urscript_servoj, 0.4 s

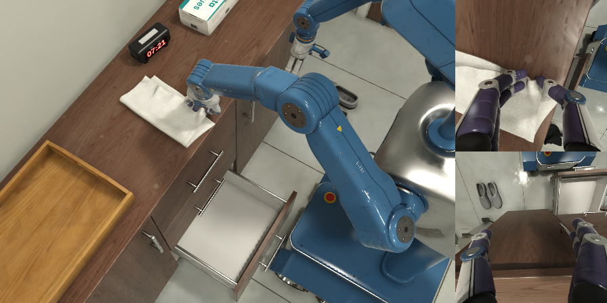R joints 149 -4 111 5 -37 -91, 502 -210 801, 0 -1 -100, 1 100 -1, 126, tips 0 -75 146, 12 74 147, -12 74 147. L joints 132 -14 74 21 -45 5, 672 87 821, 20 -14 -97, -97 -14 -18, 15, tips 0 17 145, 12 -14 147, -12 -17 147. Torso joints 556. Camera 213 629 1955, 25 -36 -90, -85 -53 -2
servoj([2.5939, -0.0678, 1.9331, 0.0857, -0.6429, -1.5943]) # right
rq_move(0) # right
set_thumb([0.000, -0.075, 0.146]) # right
set_index([0.012, 0.074, 0.147]) # right
set_middle([-0.012, 0.074, 0.147]) # right
servoj([2.3034, -0.2398, 1.2933, 0.3705, -0.7803, 0.0857]) # left
rq_move(224) # left
set_thumb([0.000, 0.017, 0.145]) # left
set_index([0.012, -0.014, 0.147]) # left
set_middle([-0.012, -0.017, 0.147]) # left
set_torso([0.556])

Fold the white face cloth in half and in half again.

servoj([2.5926, -0.0676, 1.9312, 0.0852, -0.6439, -1.5939]) # right
servoj([2.2761, -0.2286, 1.2476, 0.3476, -0.8084, 0.0252]) # left
rq_move(255) # left
set_thumb([0.000, 0.009, 0.145]) # left
set_index([0.012, -0.005, 0.147]) # left
set_middle([-0.012, -0.009, 0.147]) # left
